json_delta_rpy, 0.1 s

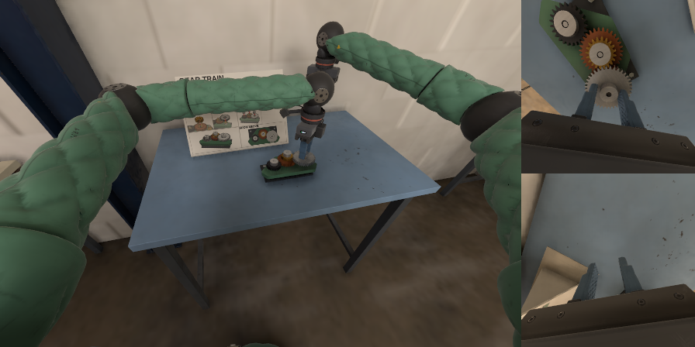R 941 -201 172, 0 0 -100, -47 -88 0, 35. L 686 -129 90, 0 0 -100, 87 -50 0, 35. Camera 148 1 484, 73 3 -68, 4 -100 0

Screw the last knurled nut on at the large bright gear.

{"right": {"position": {"x": 0.4, "y": -0.2, "z": -0.4}}, "left": {"position": {"x": 0.1, "y": -0.3, "z": -1.0}, "rotation": {"roll": 0.0, "pitch": 0.0, "yaw": -1.4}, "grip": 0.03}}
